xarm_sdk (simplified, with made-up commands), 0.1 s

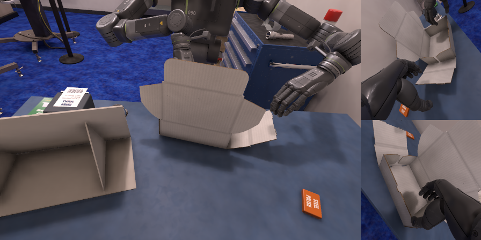R 451 23 113, 6 -9 -99, 83 56 0, 58, tips 15 11 124, 21 83 125, 4 83 125, -13 84 122, -27 85 109. L 492 360 150, 11 -2 -99, -49 87 -7, 76, tips 15 -1 124, 21 -92 125, 4 -92 125, -13 -93 122, -28 -94 107. Base. Camera 1017 109 503, -72 -11 -69, -23 97 8
right.set_servo_cartesian([451.2, 23.0, 113.3, 179.8, 6.2, 124.1])
right.set_gripper_position(511)
right.move_thumb(14.6, 10.5, 124.1)
right.move_index(21.2, 83.1, 125.4)
right.move_middle(3.9, 83.4, 124.9)
right.move_ring(-12.9, 83.9, 121.8)
right.move_little(-27.2, 85.3, 108.8)
left.set_servo_cartesian([491.9, 359.5, 149.6, -176.2, 4.9, -150.4])
left.set_gripper_position(671)
left.move_thumb(15.0, -1.4, 123.7)
left.move_index(21.2, -92.1, 125.3)
left.move_middle(4.4, -92.4, 124.8)
left.move_ring(-12.9, -92.8, 121.9)
left.move_little(-28.1, -94.3, 107.3)
base.move(0.0, 0.0, 0.0)

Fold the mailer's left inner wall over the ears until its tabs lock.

right.set_servo_cartesian([437.5, 33.7, 99.8, 183.6, 0.7, 113.3])
right.set_gripper_position(509)
right.move_thumb(14.7, 10.8, 123.9)
right.move_index(21.2, 83.8, 125.4)
right.move_middle(3.8, 84.0, 124.9)
right.move_ring(-13.0, 84.6, 121.7)
right.move_little(-27.2, 86.0, 109.2)
left.set_servo_cartesian([489.4, 403.4, 119.9, -171.8, 5.1, -150.3])
left.set_gripper_position(673)
left.move_thumb(15.1, -0.7, 123.8)
left.move_index(21.4, -92.5, 125.2)
left.move_middle(4.4, -92.6, 124.8)
left.move_ring(-12.9, -92.9, 121.9)
left.move_little(-27.8, -93.8, 107.5)
base.move(0.0, 0.1, 0.0)
